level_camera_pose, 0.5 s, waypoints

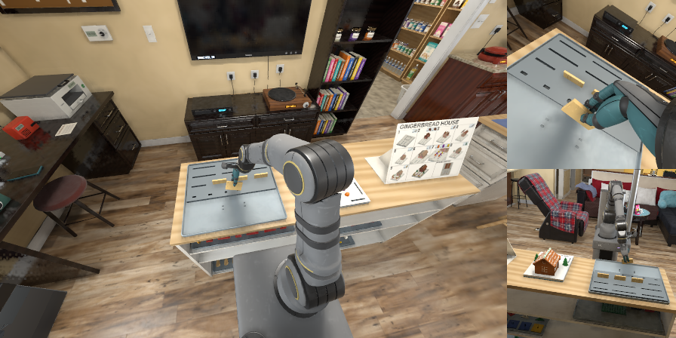R -81 597 434, -24 90 -37, -13 34 93, 2, tips 12 30 105, 21 44 106, 6 46 105. Base. Camera 1554, 0 76 65, 100 0 0
R480649359476590463487534593002t500500500i500500500m500500500 B500500500

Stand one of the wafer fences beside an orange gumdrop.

R521648354468580449487549586000t504515495i497492497m499492496
